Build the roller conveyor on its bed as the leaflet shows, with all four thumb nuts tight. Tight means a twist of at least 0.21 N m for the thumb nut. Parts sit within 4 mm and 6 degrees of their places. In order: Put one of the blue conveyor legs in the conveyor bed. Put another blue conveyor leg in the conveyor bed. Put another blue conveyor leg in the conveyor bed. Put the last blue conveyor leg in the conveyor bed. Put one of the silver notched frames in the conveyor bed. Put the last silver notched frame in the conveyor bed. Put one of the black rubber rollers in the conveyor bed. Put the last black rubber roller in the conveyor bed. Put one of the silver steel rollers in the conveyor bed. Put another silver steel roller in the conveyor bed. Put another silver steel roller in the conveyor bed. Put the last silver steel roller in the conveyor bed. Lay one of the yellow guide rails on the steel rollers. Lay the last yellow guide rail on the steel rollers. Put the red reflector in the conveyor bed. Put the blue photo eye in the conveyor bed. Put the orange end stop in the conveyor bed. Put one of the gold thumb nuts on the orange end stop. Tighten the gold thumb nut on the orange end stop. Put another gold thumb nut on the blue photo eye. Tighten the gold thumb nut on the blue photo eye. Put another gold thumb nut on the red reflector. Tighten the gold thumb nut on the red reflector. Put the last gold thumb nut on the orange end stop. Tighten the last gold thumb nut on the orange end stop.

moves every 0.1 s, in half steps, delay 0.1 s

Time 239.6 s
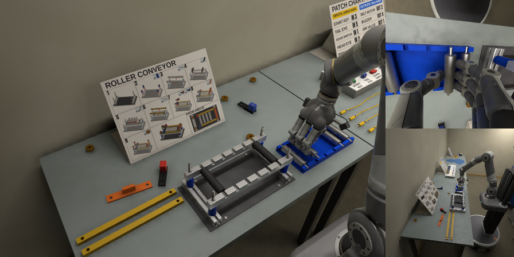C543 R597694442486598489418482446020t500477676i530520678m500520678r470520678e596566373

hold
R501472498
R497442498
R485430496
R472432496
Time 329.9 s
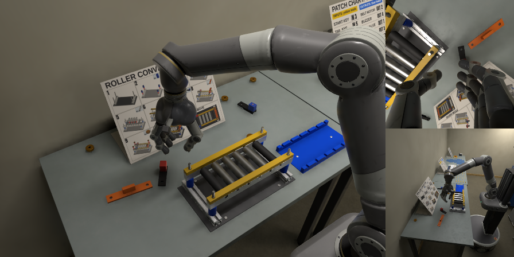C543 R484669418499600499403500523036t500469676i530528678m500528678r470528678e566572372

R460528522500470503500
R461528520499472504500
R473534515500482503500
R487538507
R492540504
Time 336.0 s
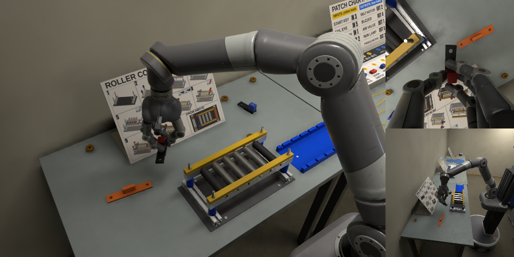C543 R476668421493600500401494516016t500484675i530500674m500523680r470500673e566573373

R541476484500534503500
R542474482502534504500
R542472482502532504500
R542474482499532504500
R541488484499532504500
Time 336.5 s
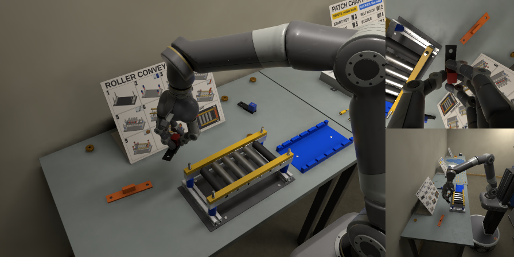C543 R488661417490599504412489546016t500484675i530500674m500523680r470500673e577565362

R541500484501530506500
R541504484499530507500
R541504484499530507500
R542506482499530507500
R540506481501528506500t500511496m500477492r500500501
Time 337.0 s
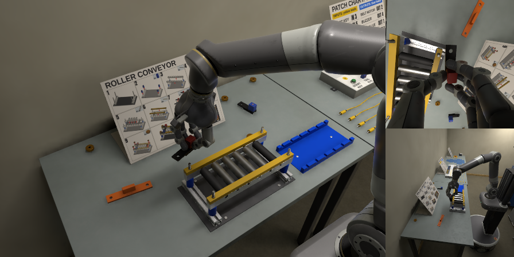C543 R499661412485599508431484570016t500484675i530500674m500523680r470500673e586560351

R542504482501528506500
R541504484499528507500
R526508490499518504500
R507512498
R499516502
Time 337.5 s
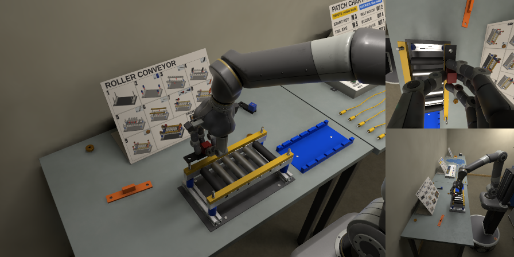C543 R508663409481598512449480584016t500483675i530500674m500522680r470500674e592559343

R498516499
R500508497
R500502500
hold
R500500500502500501500
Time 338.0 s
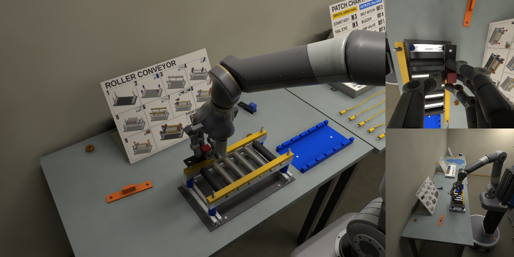C543 R508666409482598511448481583016t500483675i530500674m500522680r470500674e591559344

R500500500
Rt500513495m500477491r500499499
hold
R500500500498500499500
R499502502497500498500
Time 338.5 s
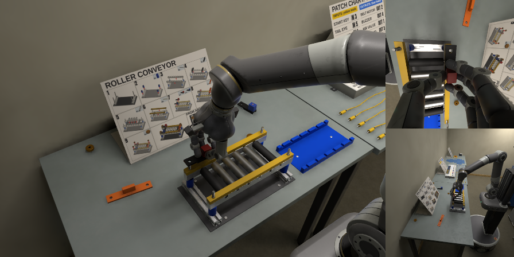C543 R508666409482598511448480583016t500483675i530500674m500522679r470499674e591559344

hold
R500502503498500499500
R500504500498500499500
R500506500
R500506500
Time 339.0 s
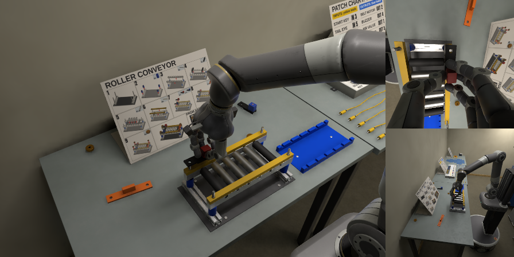C543 R507667409483598510448483584016t500483675i530500674m500522679r470499674e590559346

R500504500
R500506500
R500508500
R500506500
R500506500
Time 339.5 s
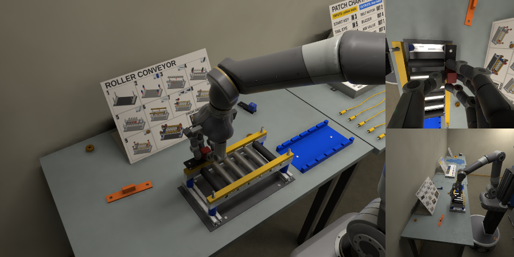C543 R507669409483598510448483584016t500483675i530500674m500522679r470499674e590559346

hold
Rt500512496
hold
hold
R500506500
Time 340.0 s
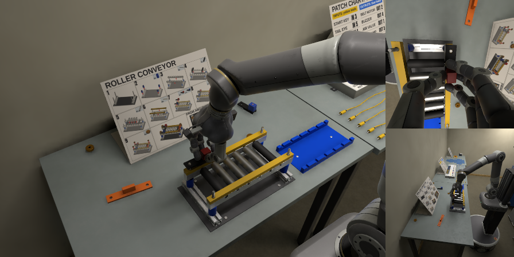C543 R507669409483598510448483584016t500482676i530500674m500522679r470499674e590559347

R503512500t500513495i500499500m500476490
R500514500
R500512500
R500510500
R500506500
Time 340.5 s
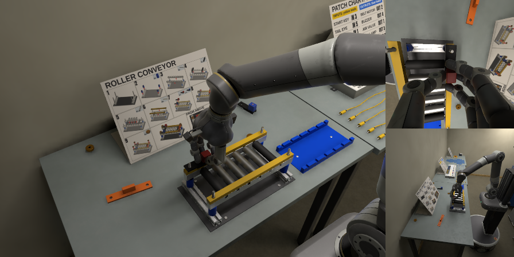C543 R507672409483598510448483584016t500482676i530499674m500521679r470499674e589559348

R500508500
R500510500
hold
Rt500515493m500487497
hold
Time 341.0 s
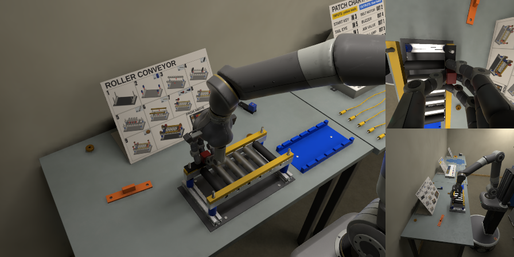C543 R507673409483598510448482584010t500486674i530499673m500518678r470499674e588559348

Rm500485495r500499500
Rt500509496m500487496
Rt500502499m500495498r500500501
Rt500498501i500501500m500500499r500501500
Rt500496501i500502500m500501499r500503500
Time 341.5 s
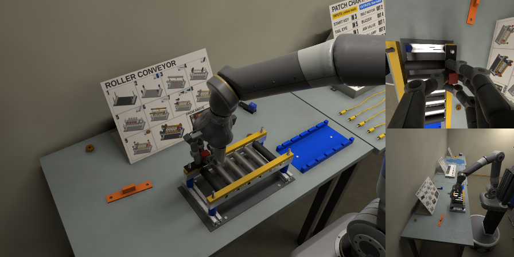C543 R507673409483598510448482584012t500487674i530499673m500522679r470499674e588560348

Rt500496501i500504501m500502500r500504500
Rt500491501i500514502m500505500r500515502
Rt500481501i500524503m500513499r500520503
Rt500485501i500521503m500509499r500521503
Rt500491501i500516502m500503499r500517502
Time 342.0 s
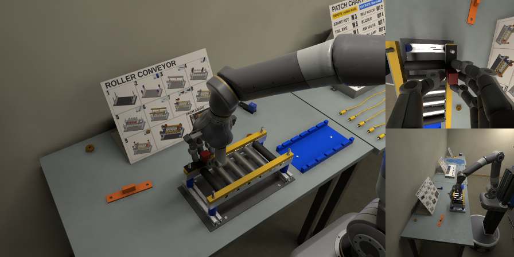C543 R507674409483598510448483584037t500472675i530520676m500532678r470518676e588560348

Ri500509502m500497500
Ri500505501m500497500r500506501
hold
R502498501
Ri500501500
hold
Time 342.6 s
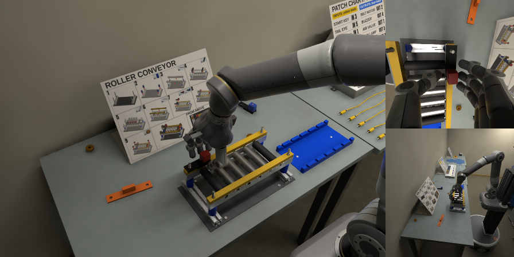C543 R508673409483598510448483584038t500469676i530528678m500529678r470529678e588560348

hold
R498498499
R498488499
R500476500498500499500
R502464501496500492500
R499460502494498485500
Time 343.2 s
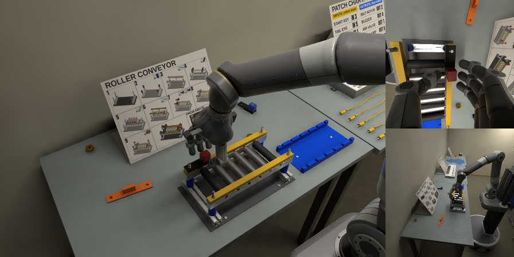C543 R508668409485599509448485584038t500469676i530529678m500529678r470529678e589559347

R496460502491498483500
R496464502491500483500
R499478502494500488500
hold
hold
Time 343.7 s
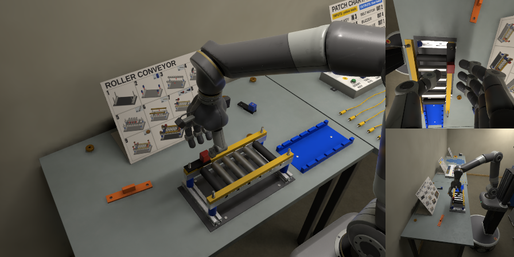C543 R507661409497600503446496584037t500469676i530529678m500529678r470529678e585560351

hold
R521500529498512499500
R542500556497526500500
R551500568497532500500
R551500565498532499500
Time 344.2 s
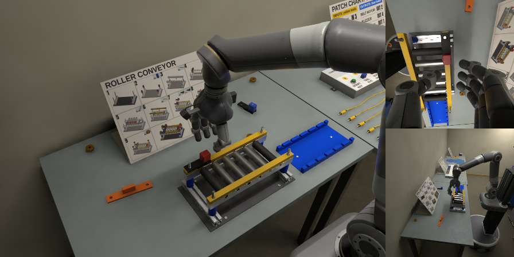C543 R515661419497600502460497592037t500469676i530529678m500529678r470529678e586561354

R546500564498530499500
R545500563498530499500
R548500565498530499500
R549502567498530499500
R551502565497530500500
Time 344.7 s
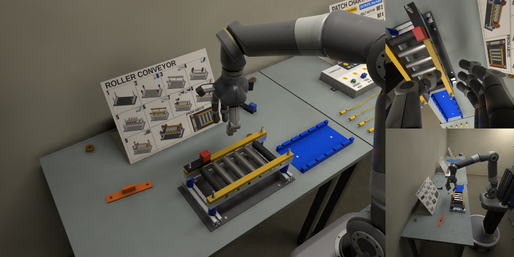C543 R528661437498600500488500599037t500469676i530529678m500529678r470529678e585563361

R549502567498530499500
R548500565498530499500
R545502566500532500500
R537510567500532500500
R529520566501530498500
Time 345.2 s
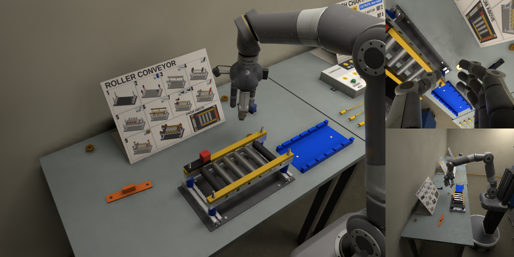C543 R540662456498600499518502598037t500469676i530529678m500529678r470529678e584567371

R527524569504530498500
R528522568504532498500
R530520569503532500500
R529522571503530500500
R530520569504532498500
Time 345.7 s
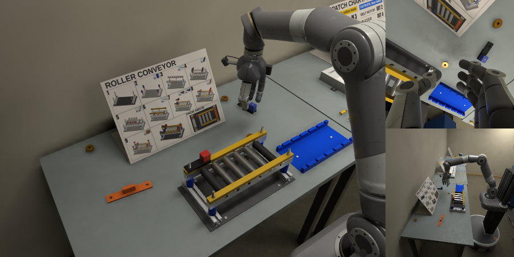C543 R548669476500600500547500588037t500469676i530529678m500529678r470529678e580574385

R527518567504532498500
R527520567503530500500
R528524568503530500500
R530524569503532500500
R525524568506530499500
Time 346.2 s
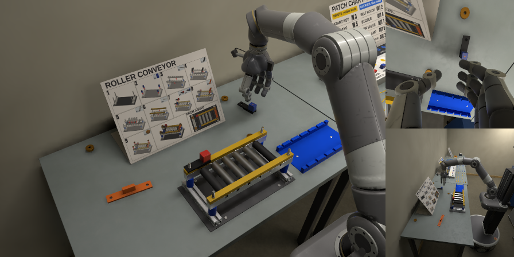C543 R556674495501600502572498570037t500469676i530529678m500529678r470529678e578586399

R517526549503518500500
R509528527
R504528518503500500500
R500530516
R500530516
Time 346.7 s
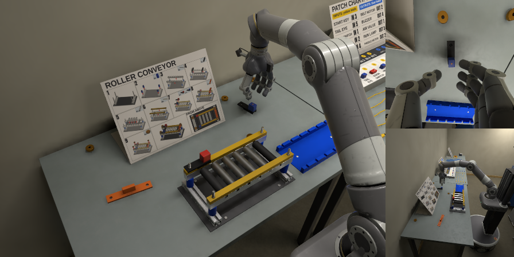C543 R559683504502600503577497564037t500469676i530529678m500529678r470529678e577594407

R500526513
R499516507
hold
R500500500
Re509500502
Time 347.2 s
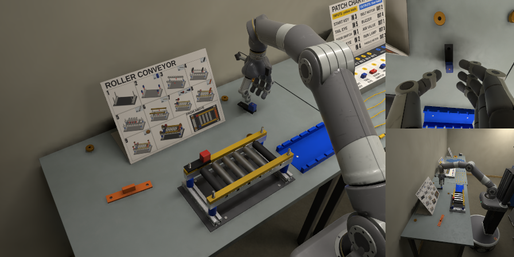C543 R559686506502600503577496564037t500469676i530529678m500529678r470529678e577596409

hold
hold
R502510501500496500500
R504524501500492500500
R506530499500490500500
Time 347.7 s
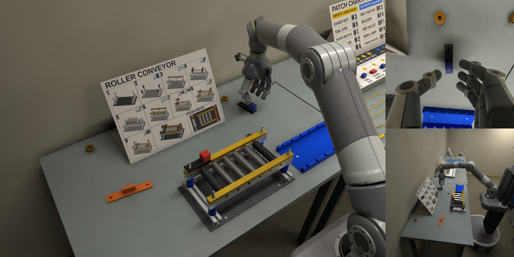C543 R559689506502600503575496566037t500469676i530529678m500529678r470529678e578597410

R503528500500492500500
R500524500502496501500
R501520498
R501516498
R500516500500500500500
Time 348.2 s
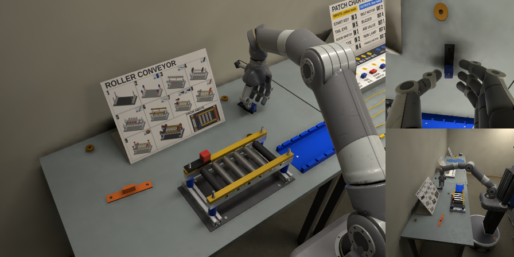C543 R560695506501600504572497569037t500469676i530529678m500529678r470529678e578598410

R500518500
R500516500
R500510500
hold
hold
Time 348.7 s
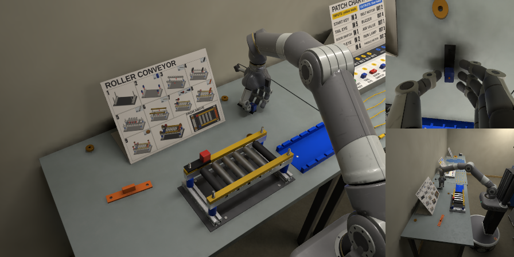C543 R559699506501600504572497569037t500469676i530529678m500529678r470529678e578599411

hold
Rt500508500i500492500m500491500r500492500
Rt500512500i500488500m500488500r500488500
Rt500512500i500488500m500488500r500488500
Rt500505498i500497499m500497499r500497499
Rt500510496i500496498m500495498r500496498
Rt500516493i500494497m500490496r500494497
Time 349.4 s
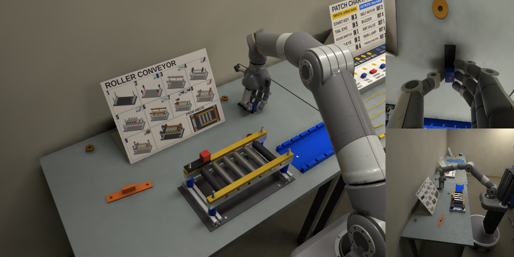C543 R559699506501600504572497569019t500478676i530518678m500521679r470518678e578599411

Rt500516494i500493498m500489496
Ri500494498m500486495r500494498
Rm500483494
Rm500481494
Ri500498500r500498500
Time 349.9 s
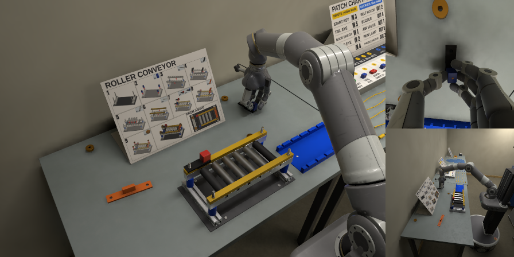C543 R560699506501600504572497569016t500484674i530510675m500523679r470510675e578599411

R501496498
R501490498
R500484500
R500480500t500510497
R500478500t500509497i500501500r500501500
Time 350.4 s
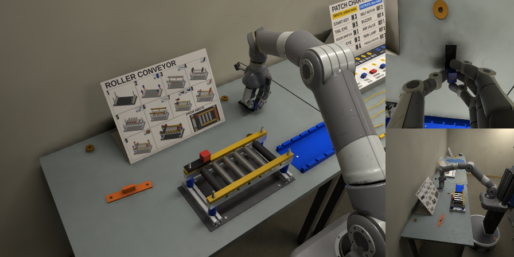C543 R560696505501600504572496569016t500484674i530509675m500523679r470509675e578598410

R500476500m500482494
R498482499t500509497i500501501m500483495r500501501
Rt500508497i500501501r500501501
hold
Rt500507497i500501500m500486495r500501500
Rt500506498m500487496
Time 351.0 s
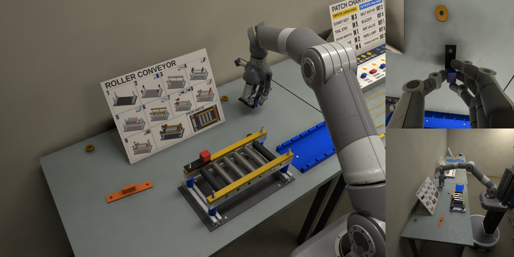C543 R560692505501600504572497569017t500483675i530510676m500522679r470510676e578597410

R500490500t500505499i500502501r500502501
R500470500m500485495
R500456500t500506498
R500454500t500507498m500487496
R500456490500496500500t500507498m500489496
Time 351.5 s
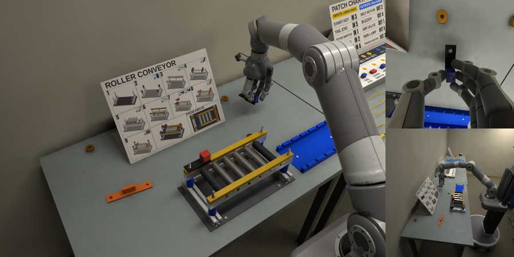C543 R560684505501600504572496569017t500481676i530512676m500521679r470512676e579595408

R499456469500488500500t500506498i500501500
R500456452500484500500t500505498r500501500
R501456447500482497500t500504499m500490497
R499460449500482497500i500501501
R501460450501484498500m500489496
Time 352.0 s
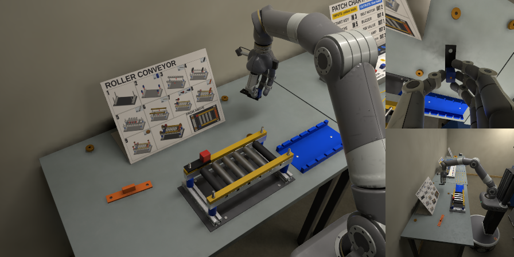C543 R559672494502600505561495579018t500480676i530513677m500521679r470513676e581582396

R502458448500484500500t500505498
R499456449498484499500m500491497
R492464445500482497500
R484478436501478498500
R477488429500476500500m500490497r500501501
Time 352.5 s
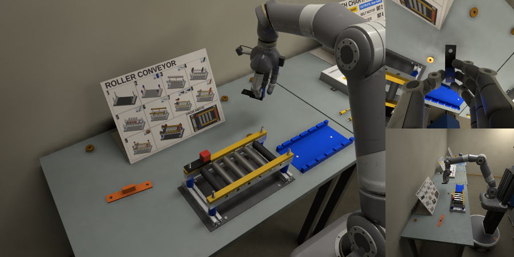C543 R558663478501600507546493588018t500480676i530514677m500520679r470513676e584571381

R476492427500478500500
R476492427501478498500
R477490426501476498500
R480490426500476500500
R477492426498476499500
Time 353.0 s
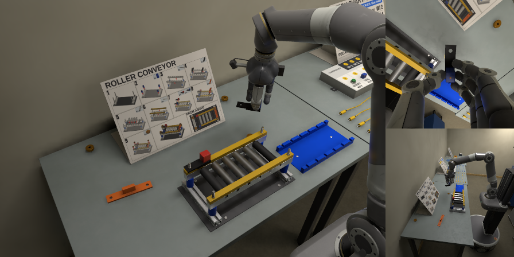C543 R551660457500600509525491596018t500480676i530514677m500520679r470514677e588563364

R476492427498478499500
R477492429500478500500
R477494429500476500500m500491498
R473496428500474500500
R468500424500474503500
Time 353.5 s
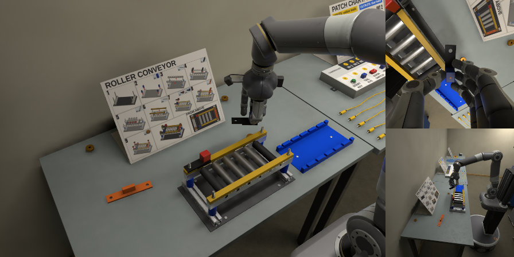C543 R544659437498600510502490599018t500480676i530514677m500520679r470514677e593559349

R468502421500472503500t500505499i500501500m500492497
R470500421500472503500t500504499
R469500423499472502500
R468500424499474502500r500501500
R468500424500474503500
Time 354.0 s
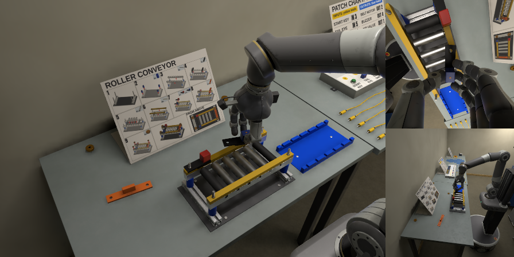C543 R535659415494599510476489596018t500479677i530514678m500520679r470514677e599558336

R469500423500472503500
R470498421500472503500
R469498423499472502500
R469498423499472502500t500505498r500499500
R474504436502480501500m500492497
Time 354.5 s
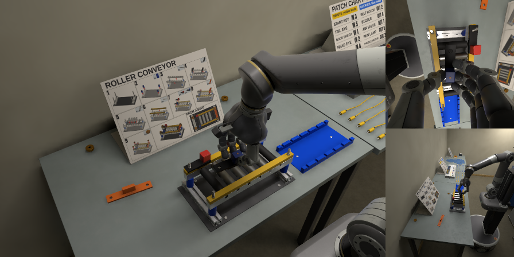C543 R527659393489599509451487586018t500479677i530514678m500520679r470515677e606559326

R484510462500492500500
R493514479497498500500
R494516485t500506498i500499500m500491497
R494514482
R494514482
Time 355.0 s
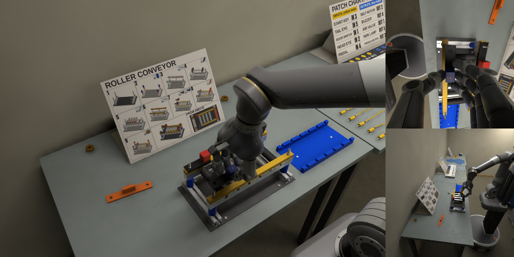C543 R524662385489599508448487584018t500480676i530514678m500520679r470514677e606559325

R495510486
R499504494
hold
hold
hold
R499500502498500499500
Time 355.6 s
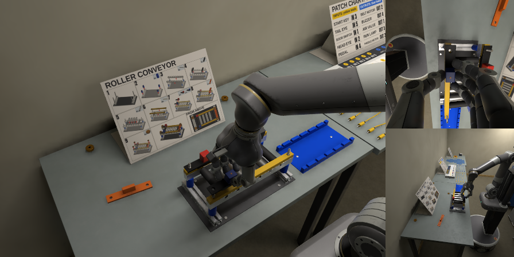C543 R523664384489599508448487584018t500480676i530514677m500520679r470514677e606559325

R499502502494500498500
R499502502492500497500
R499502502494500495500
R499502502494500495500
R500502500494502495500
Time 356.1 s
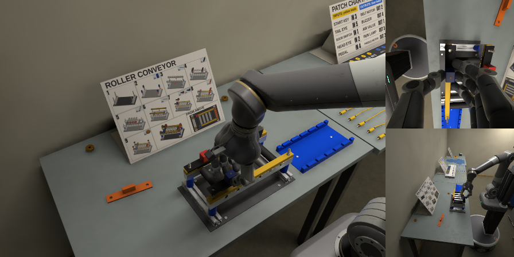C543 R523664384492600503448493585018t500480676i530514677m500520679r470514677e603558329

Rt500505499i500501500m500492498
hold
hold
Rm500492497
Rt500504498m500493497r500501500
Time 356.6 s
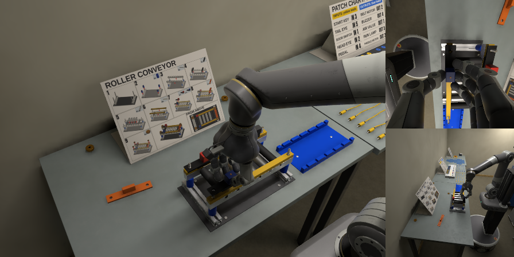C543 R523665384493600501448496585018t500480677i530514678m500520679r470514677e602558330

Ri500501500m500493498
Rt500503499m500494498
Rt500505499m500492498
R500502500t500507498i500499500m500491497r500499500
R500504500i500498499
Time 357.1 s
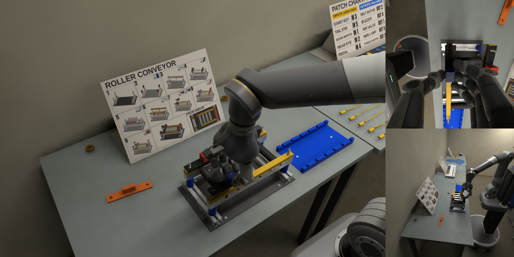C543 R523665384493600501448496585018t500480677i530515678m500520679r470515677e602558330

R500506500
R500506500t500506498i500499500m500492498
R500506500t500505498
R500506500i500501500r500501500
R500506500t500504498i500501500m500492497
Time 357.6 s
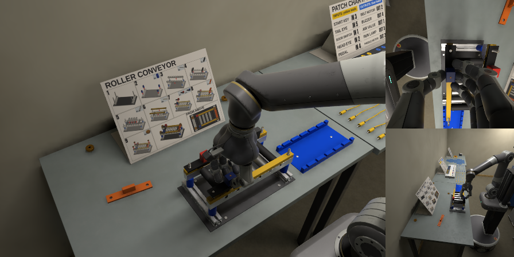C543 R523667384493600501448496585018t500480676i530514677m500521680r470514677e602558330

R500506500t500503499m500493497
R502504501
R502502501t500506498i500499500m500491497r500499500
Rt500508497m500490497r500498499
hold
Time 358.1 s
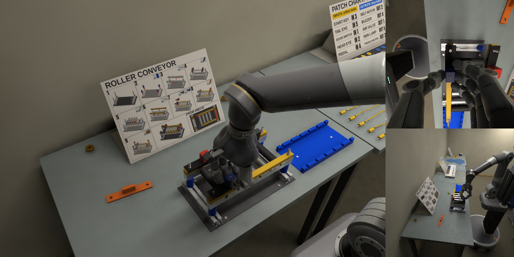C543 R523668384493600501448496585018t500480676i530514677m500520679r470514677e602558331

hold
R500504500t500507498
R500508500
R500510500
R500510500
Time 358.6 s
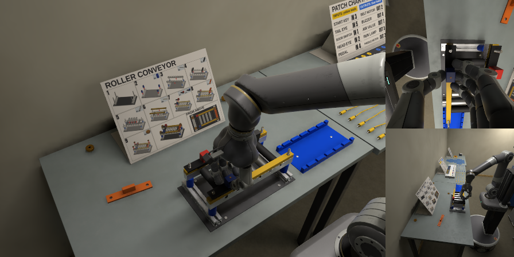C543 R523669384493600501448496585017t500480676i530513677m500521679r470513677e601558331

R500508500
R500506500
R500506500t500506498m500491497
R500506500t500505498
R500504500r500501500
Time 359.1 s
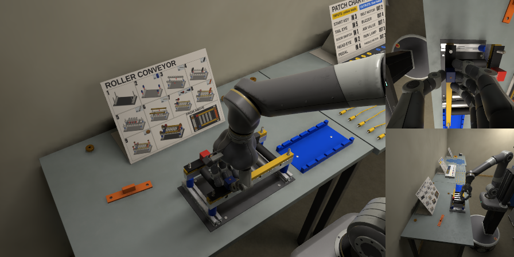C543 R523671384493600501448496585017t500480676i530513677m500521679r470513677e600558332

hold
hold
Rt500504499m500492498
Rt500501499m500497499
Rt500499500i500501500m500501500
Rt500498500i500503500m500502500r500502500
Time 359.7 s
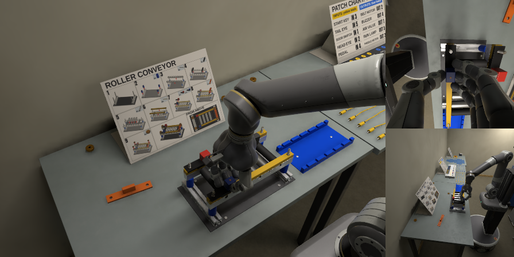C543 R523671384493600501448496585019t500479676i530514677m500521679r470514677e600558332

Rt500497500i500504500m500503500r500504500
Rt500496500i500505500m500504500r500505500
Rt500492500i500511501m500507500r500511501
Ri500510501m500504499r500510501
hold
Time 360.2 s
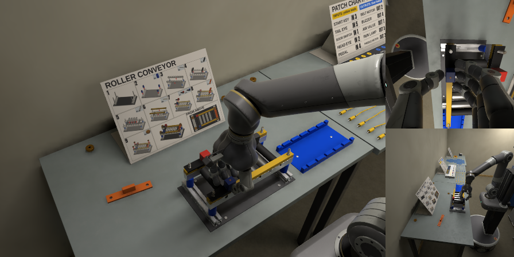C543 R523671384493600501448496585033t500472676i530524678m500528679r470524677e600558332

hold
Ri500502500
Ri500501500
Rr500501501
hold
Rr500501500
hold
R500498500
R500486500
R500472500
